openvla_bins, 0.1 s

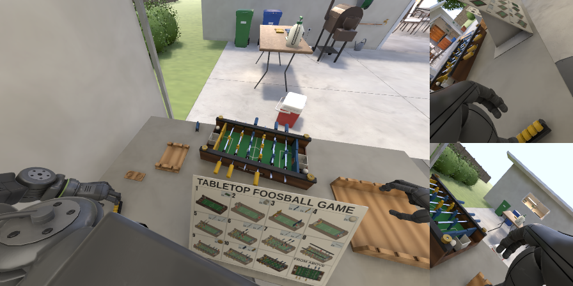R 473 155 385, 1 30 95, 2 -95 30, 46, tips 13 10 104, 20 68 105, 5 69 105, -8 34 55, -18 32 50. L -382 217 516, 0 66 75, -97 18 -16, 36, tips 13 -15 104, 20 -64 105, 5 -64 105, -8 -34 56, -18 -33 50. Base. Camera 609, 0 -67 -75

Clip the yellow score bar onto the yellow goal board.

128 128 128 128 128 128 146 128 128 128 128 128 128 128 128 128 128 128 128 128 128 128 127 134 134 128 129 129 114 128 128 128 128 128 128 128 128 128 128 128 128 128 128 128 128 128 128
